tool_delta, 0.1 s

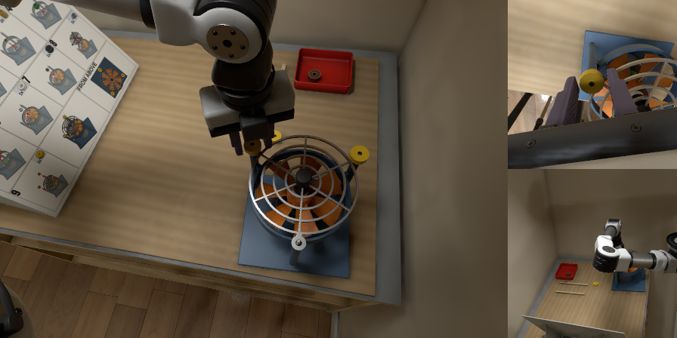R -28 416 250, 0 100 0, 97 0 23, 35. Base. Camera 605, -6 90 44, 100 6 0

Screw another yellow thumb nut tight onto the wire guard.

R500500500500500440500 B500500500
